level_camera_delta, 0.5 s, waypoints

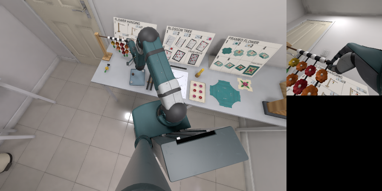R -131 586 714, -44 25 86, 0 -96 28, 4, tips 16 34 124, 16 61 125, 7 45 63. Base. Camera 836, 0 93 36, 100 0 0

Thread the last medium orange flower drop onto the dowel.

R475499507500496500496t501509497i501492497m500500500 B500500500
